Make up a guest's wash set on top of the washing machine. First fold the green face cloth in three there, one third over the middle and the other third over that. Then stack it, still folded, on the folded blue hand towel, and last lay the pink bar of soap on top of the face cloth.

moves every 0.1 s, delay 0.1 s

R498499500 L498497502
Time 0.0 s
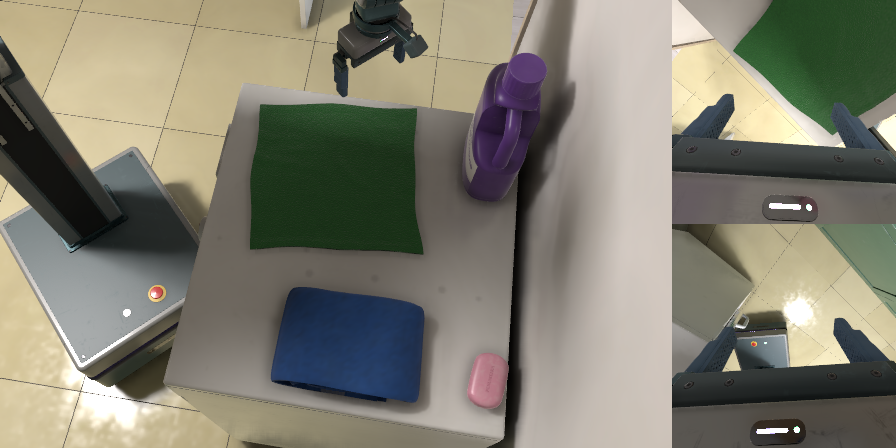C566 R402712233500600500418500442110e353689302 L516729418500600500418500442110e492626491

L497497502
L493498500500499499500e498506503
L485499498500497499500e494515507
L476499494500495498500e489528512
L468498488499493496500e484540515
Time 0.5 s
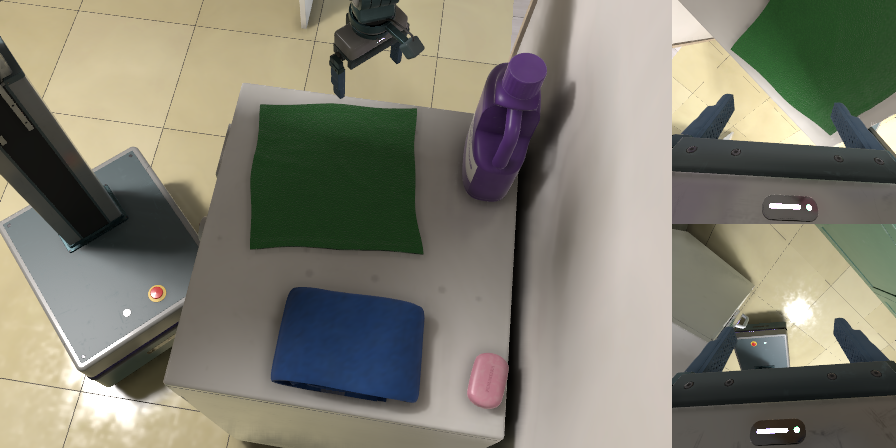C566 R402712232500600500418500442110e353689302 L514729418500600500419500441110e491627492

L463496482497491494500e480552516
L461491475495488491500e477562513
L462485469493486488500
R499499501 L465479465491483486500
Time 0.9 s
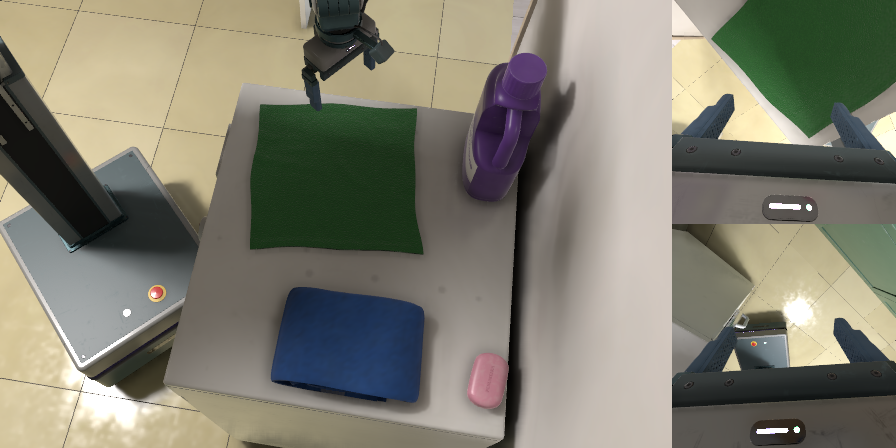C566 R402712233500600500418500442110e353688302 L503728412507600498426504433110e486640497

L470473463488481486500
L475470465487480486500
L481469469487481488500
L485473476488484490500
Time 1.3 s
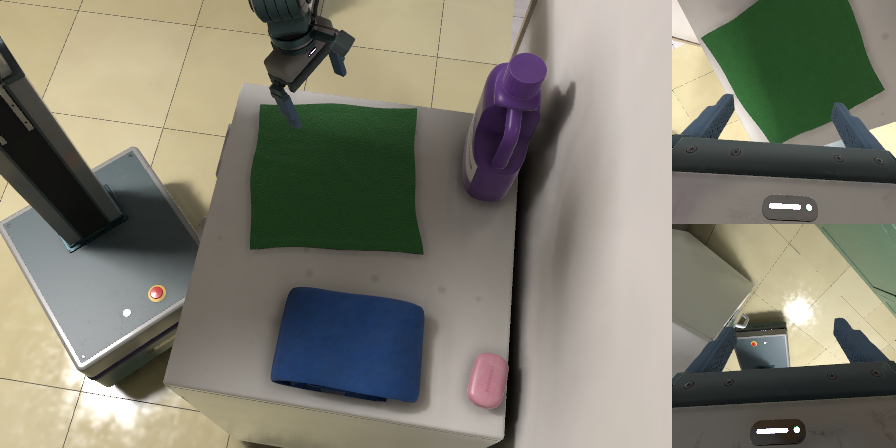C566 R402712233500600500418500442110e353688302 L494720400524596489442505418110e478662497

L490479484491489493500
L494487492494493496500
L497493497497497498500
hold
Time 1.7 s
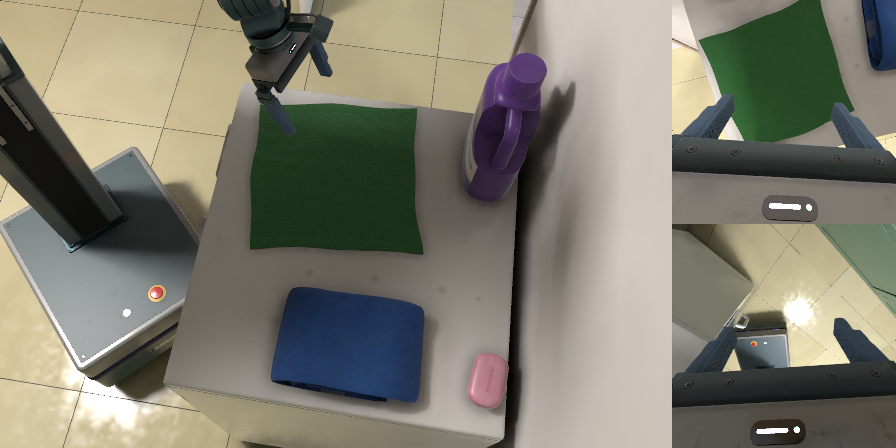C566 R402712233500600500418500442110e353688302 L491714395533593483453500411110e473674494

hold
R498499500
hold
L498498501
L497497501
hold
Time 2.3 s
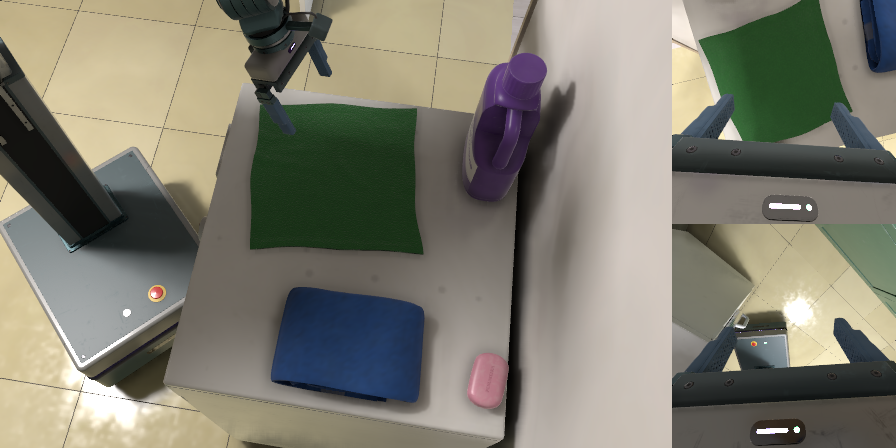C566 R402712233500600500418500442110e353688302 L491714394533593482454500411110e473674494

hold
L498498501
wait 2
L496502497500499500495
L493507492500497499482
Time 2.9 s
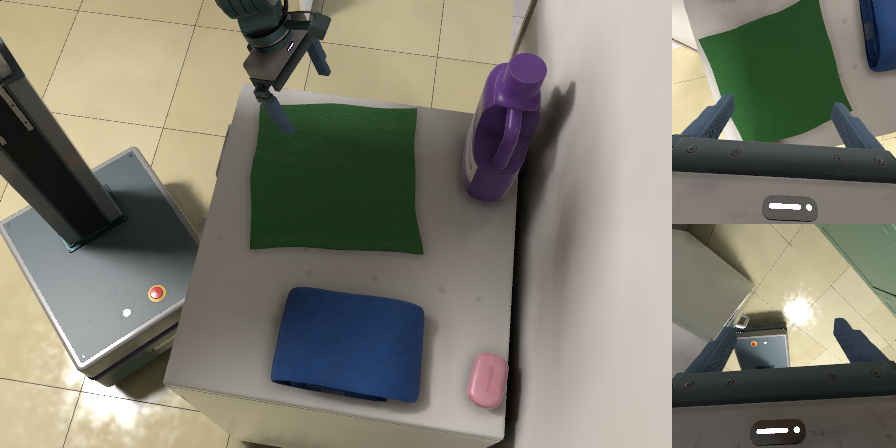C566 R402712233500600500418500442110e353688302 L490714395533593483454500411110e473673494

L489514484500494499500
L485518478500492500500
L481523472500490500484
L478527467500489500500
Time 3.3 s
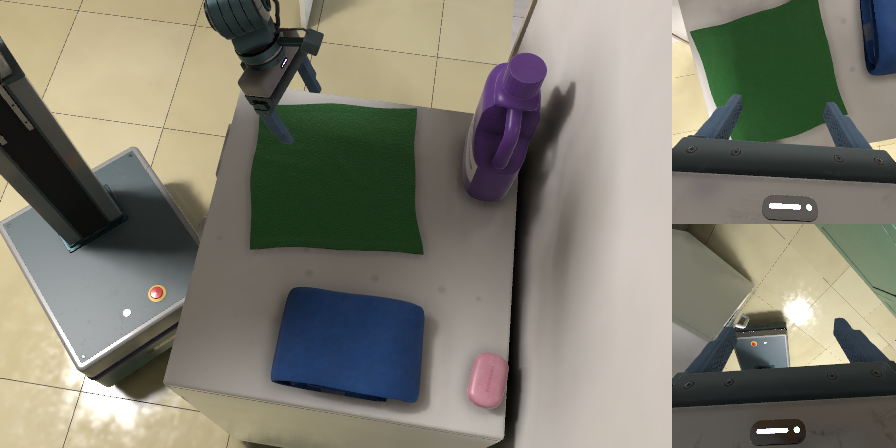C566 R403712233500600500418500442110e353689302 L487718390534593484459500409082e461694485

L475531463500487500484
L473534460501486500500
L471536458501485500483
L470537456501485500500
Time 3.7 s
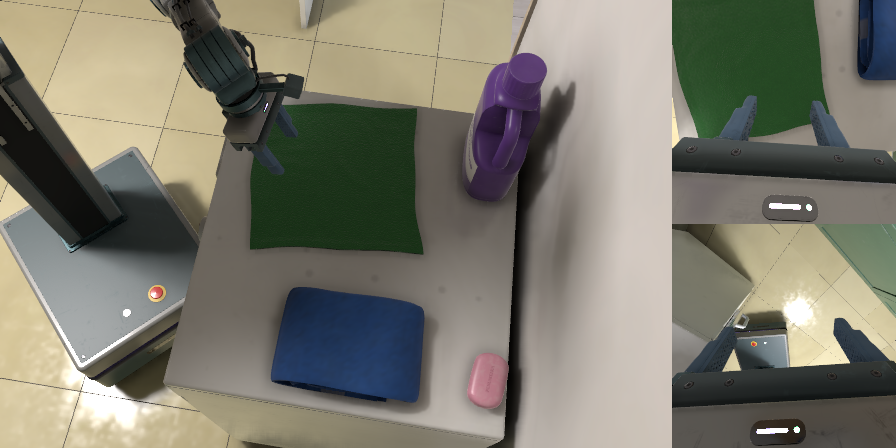C566 R402712232500600500418500442110e353688302 L480729378535593489473499404050e432719460

L471537456500485499489
L473534460500487499500
L477530465500488499500
L483522475500491499500
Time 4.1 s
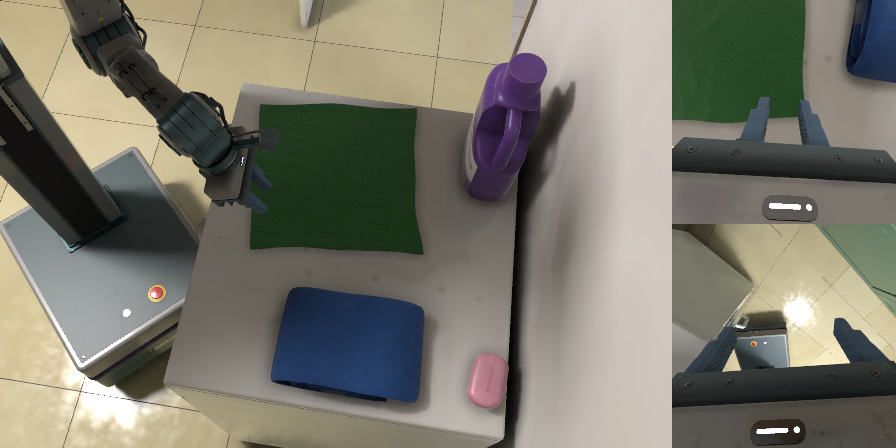C566 R402712232500600500418500442110e353689302 L471741364537593496489500401032e403725435

L489515484
L494507492500497500500
hold
hold
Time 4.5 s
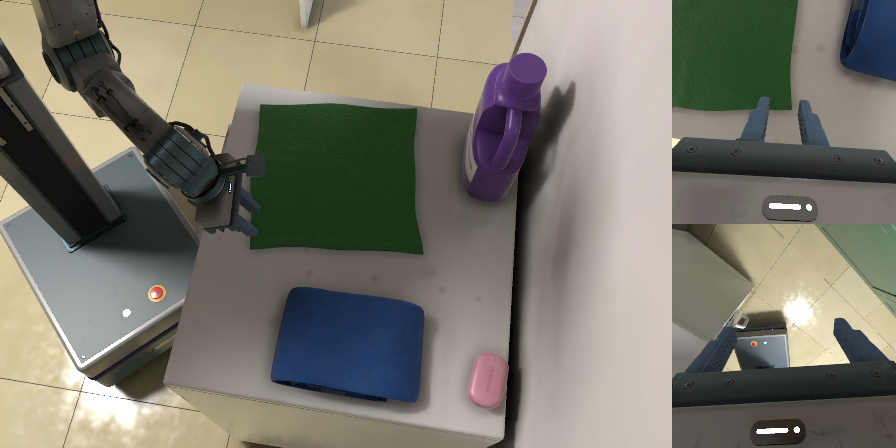C566 R402712232500600500418500442110e353689302 L467746358537593499495500400032e393724426

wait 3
L500499501
L501500502
hold
hold
